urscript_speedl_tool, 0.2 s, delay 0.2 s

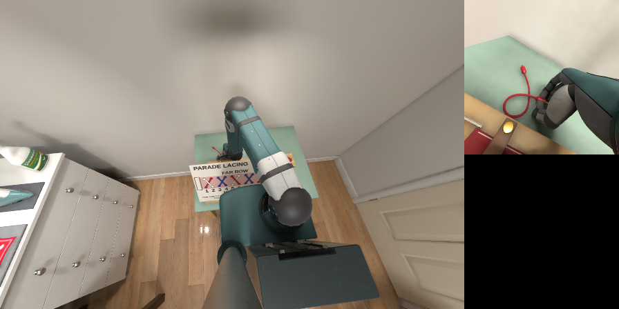R -57 969 498, -26 97 -2, -9 0 100, 1, tips 18 34 106, 19 56 108, 7 44 69. Base. Head -6 63. Camera 965, 0 89 45, 100 0 0

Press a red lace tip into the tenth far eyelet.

speedl(in_tool([0.016, -0.001, -0.062, 0.00, 0.00, 0.00]), a=5)
rq_move(255)
set_thumb([0.000, 0.000, 0.000])
set_index([0.000, 0.000, 0.000])
set_middle([0.000, 0.000, 0.000])
set_base([0.000, 0.000, 0.00])
set_head([0.00, 0.00])
